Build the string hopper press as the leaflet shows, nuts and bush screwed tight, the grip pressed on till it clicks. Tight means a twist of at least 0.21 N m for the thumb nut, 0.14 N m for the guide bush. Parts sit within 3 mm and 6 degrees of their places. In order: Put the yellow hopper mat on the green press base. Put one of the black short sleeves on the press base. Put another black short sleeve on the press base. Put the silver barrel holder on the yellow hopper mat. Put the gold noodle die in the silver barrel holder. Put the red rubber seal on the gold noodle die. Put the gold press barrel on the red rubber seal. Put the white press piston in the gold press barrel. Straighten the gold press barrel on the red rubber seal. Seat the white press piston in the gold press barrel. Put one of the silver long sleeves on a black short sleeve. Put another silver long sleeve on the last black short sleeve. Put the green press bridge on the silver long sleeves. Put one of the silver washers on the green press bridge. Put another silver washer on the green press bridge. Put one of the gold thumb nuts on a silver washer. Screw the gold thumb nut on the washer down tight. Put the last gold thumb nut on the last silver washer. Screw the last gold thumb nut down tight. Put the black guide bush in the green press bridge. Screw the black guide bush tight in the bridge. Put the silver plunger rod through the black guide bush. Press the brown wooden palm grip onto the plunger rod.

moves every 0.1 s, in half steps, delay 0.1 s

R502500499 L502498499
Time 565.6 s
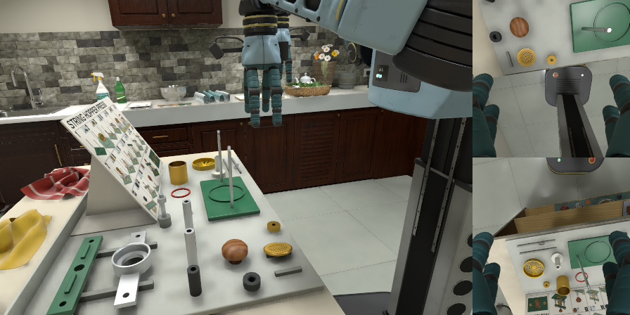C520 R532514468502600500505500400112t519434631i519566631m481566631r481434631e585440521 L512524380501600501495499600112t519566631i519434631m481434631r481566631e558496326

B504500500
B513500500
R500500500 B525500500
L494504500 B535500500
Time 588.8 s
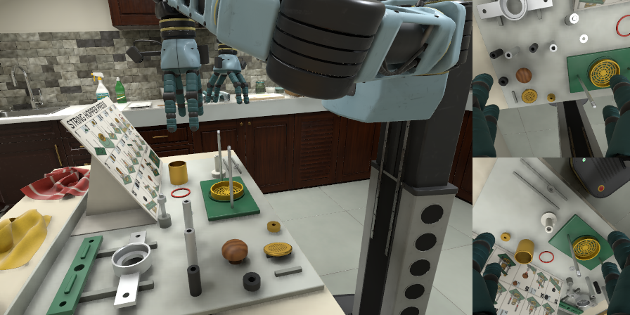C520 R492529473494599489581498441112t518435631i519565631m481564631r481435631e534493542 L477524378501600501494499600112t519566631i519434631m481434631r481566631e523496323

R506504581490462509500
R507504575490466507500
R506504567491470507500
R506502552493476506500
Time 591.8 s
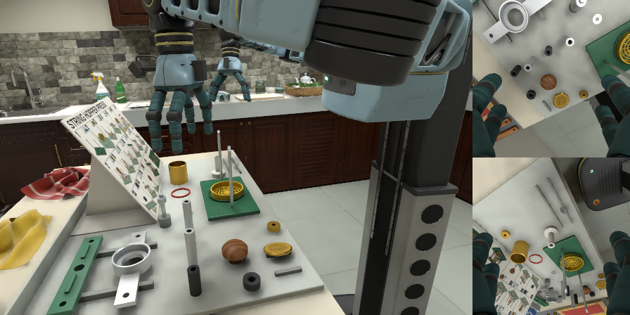C520 R493531493492597477595500469112t518434631i519566631m481566631r481434631e558494551 L477530365501600500536499593098t519557631i519443631m481443631r481557631e531493315

L508526454500544500500t500495500i500504500m500505500r500495500
L506524455500544500500t500494500i500505500m500505500r500495500
L506524455500544500500t500495500m500505500r500496500
L504524455500542500500t500495500i500505500m500505500r500495500
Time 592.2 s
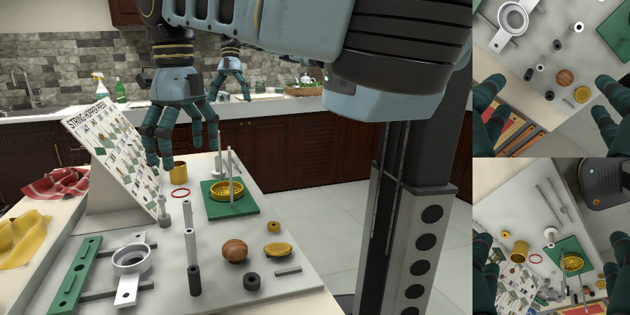C520 R493531493492597477595500469112t518434631i519566631m481566631r481434631e558494551 L478535358501600500559499581087t519551631i519447631m481448631r481552631e536495311

L506524457500542500500t500495500i500505500m500505500r500495500
L506524455500544500500t500495500i500505500m500505500r500495500
L505524453500544500500t500495500i500505500m500505500r500495500
L503524453501544502500t500495500i500505500m500505500r500495500
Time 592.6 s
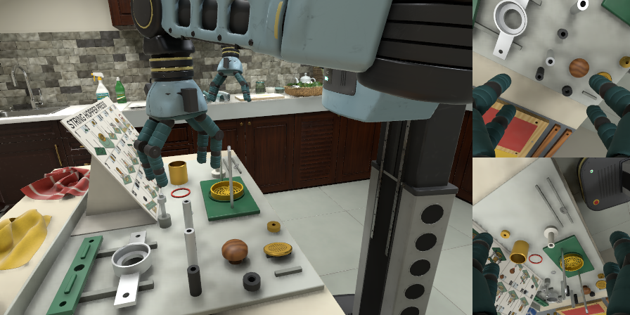C520 R493531493492597477595500469112t518434631i519566631m481566631r481434631e558494551 L479539350501600500578499563076t519545631i519453631m481453631r481547631e541497308

L503524453501544502500t500496500i500505500m500505500r500495500
L503524453500544500500t500495500i500505500m500505500r500495500
L504524455500544500500t500496500i500505500m500505500r500495500
L505530459500542500500t500495500i500505500m500505500r500495500
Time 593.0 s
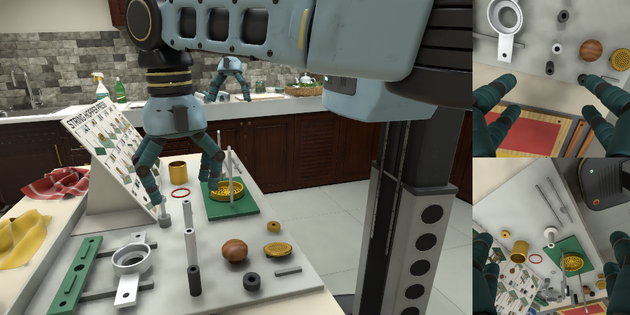C520 R493531492492597477595500469112t518434631i519566631m481566631r481434631e558494551 L479543343501600500591499541065t519539631i519458631m481459631r481542631e545498305

L505544467498532501500t500496500i500505500m500505500r500495500
L506558476498522501500t500495500i500505500m500505500r500495500
L506570486i500505500m500505500r500495500
L504572493t500497500i500505500m500505500r500495500
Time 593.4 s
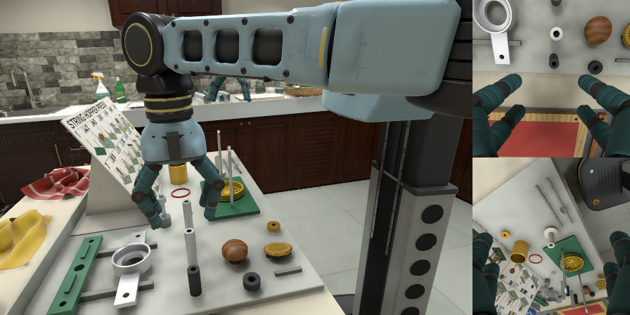C520 R493531492492597477595500469112t518434631i519566631m481566631r481434631e558494551 L479551337501600499597499523054t519534631i519464631m481464631r481536631e548499304

L503562497i500503500m500503500r500497500
L504546499t500490499i500514498m500514498r500486498
L504526501t500499500i500501500m500501500r500499500
Li500500501m500499500r500501500
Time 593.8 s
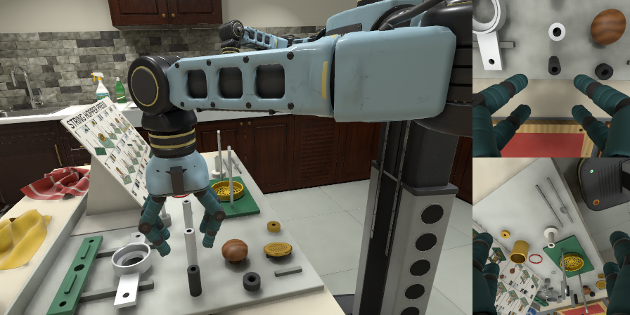C520 R493531492492597477595500469112t518434631i519566631m481566631r481434631e558494551 L480561337501600499597499523039t519527631i519472631m481472631r481528631e549502304

Li500496501r500504501
Li500498500r500502500
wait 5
L502496499
hold
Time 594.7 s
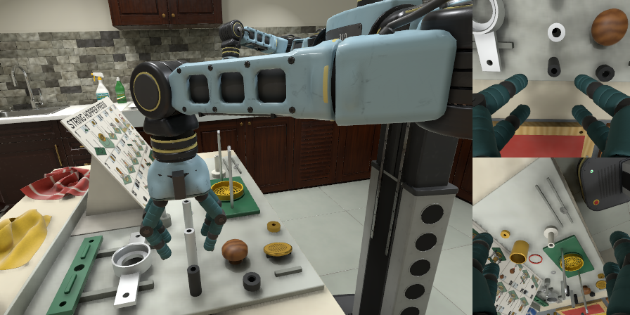C520 R493531492492597477595500469112t518434631i519566631m481566631r481434631e558494551 L480562337501600499597499523046t519531631i519469631m481469631r481531631e549503303

hold
hold
L502512501i500501500
L503524503t500494499i500509499m500509499r500491499
